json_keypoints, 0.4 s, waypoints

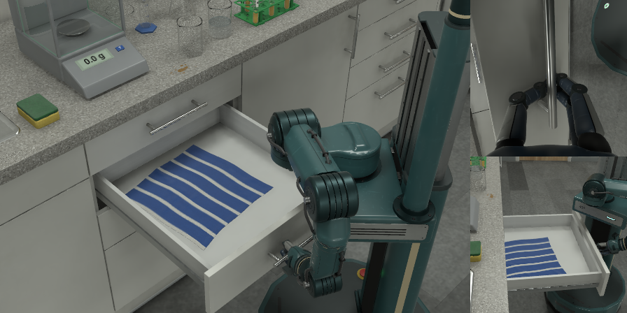R 200 88 649, 28 -81 -52, -39 39 -83, 0, tips 0 0 118, 10 3 122, -10 -3 120. Camera 307 1174 1853, 2 -77 -64, -100 -2 0
{"arm": {"points": [166.7, 184.8, 710.8, 204.2, 83.6, 657.2, 196.3, 91.5, 640.6], "thumb": [0.0, 0.4, 118.0], "index": [9.7, 2.7, 122.2], "middle": [-9.7, -3.2, 119.5]}}

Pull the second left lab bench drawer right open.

{"arm": {"points": [159.9, 192.2, 712.4, 197.2, 91.1, 658.7, 189.3, 98.9, 642.1], "thumb": [0.0, 14.6, 108.0], "index": [9.7, -15.9, 111.3], "middle": [-9.7, -14.5, 113.0]}}
